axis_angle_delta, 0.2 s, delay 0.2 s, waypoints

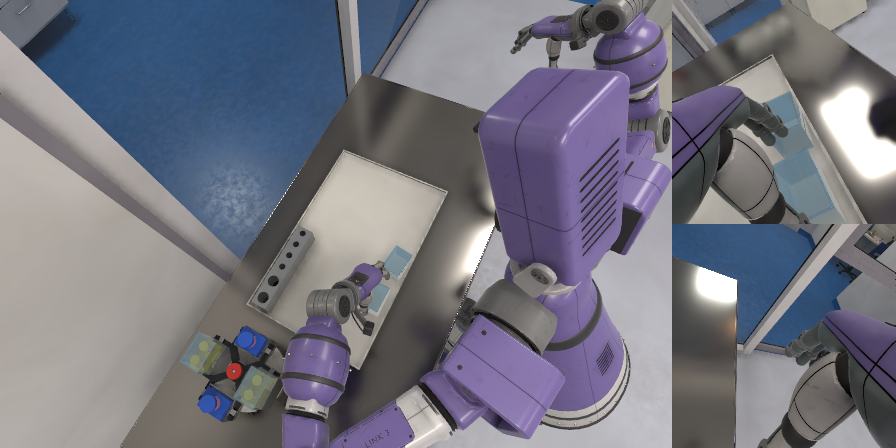R 323 -517 283, 0 0 -100, 96 -27 0, 96, tips 15 -12 123, 21 106 124, 4 106 125, -12 107 122. L 300 149 101, -14 -3 -99, -20 98 0, 87, tips 15 4 124, 24 -98 125, 6 -98 125, -10 -41 66. Base. Camera 150 319 1030, 34 -25 -91, -76 -64 -11

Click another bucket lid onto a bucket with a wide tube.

right position: 0.0 0.0 0.0; rotation: -0.05 0.54 0.84 0.4; thumb: 0.0 0.0 0.0; middle: 0.0 0.0 0.0; ring: 0.0 0.0 0.0
left position: 0.2 0.1 -3.7; rotation: 0.68 -0.43 0.60 0.2; gripper: 8.7; thumb: 0.0 0.0 0.0; index: 0.0 0.0 0.0; middle: 0.0 0.0 0.0; ring: 0.0 0.0 0.0
base: 0.0 0.0 0.0
